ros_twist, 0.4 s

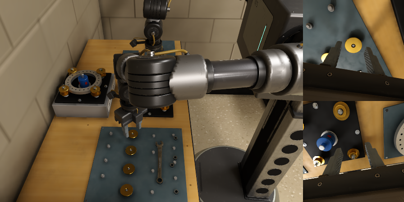R 473 -107 97, 0 0 -100, 6 -100 0, 50. L 525 177 38, 1 0 -100, -66 -75 0, 50. Base. Camera 399 752 727, 7 -73 -68, -100 -10 0

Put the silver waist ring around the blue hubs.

right_twist: {linear: {x: -0.011, y: -0.191, z: -0.008}, angular: {x: -0.01, y: -0.01, z: 0.00}}
right_gripper: {position: 0.045}
left_twist: {linear: {x: 0.000, y: 0.000, z: 0.000}, angular: {x: 0.00, y: 0.00, z: 0.00}}
left_gripper: {position: 0.050}
cmd_vel: {linear: {x: 0.000, y: 0.000}, angular: {z: 0.000}}
